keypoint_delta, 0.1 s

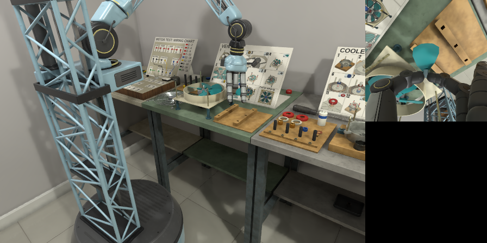R 194 415 1104, -13 99 0, 4 0 -100, 5, tips 0 -16 158, 30 116 164, 0 12 160, -30 117 164. Camera 1322, -4 45 89, 100 8 0

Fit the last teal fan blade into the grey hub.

R477485507495500480510500493t500504498i500502498m500494497r500502498
